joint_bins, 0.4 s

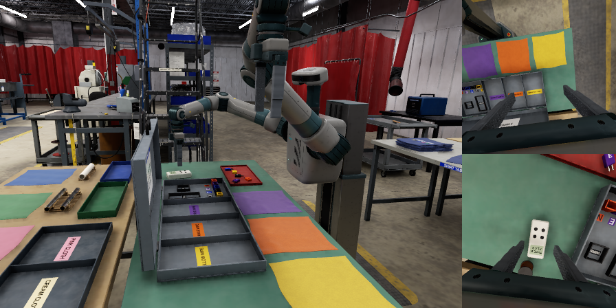R joints 113 43 -116 89 -73 80 -148, 681 -299 91, 0 0 -100, -16 99 0, 78. L joints 132 -2 74 72 53 114 96, 471 567 460, 0 0 -100, 0 100 0, 128. Torso joints 585. Base. Camera 712 1319 537, -19 -95 -24, -98 19 2

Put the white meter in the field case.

127 128 128 127 128 128 127 161 128 128 128 128 128 128 128 255 128 128 128 128
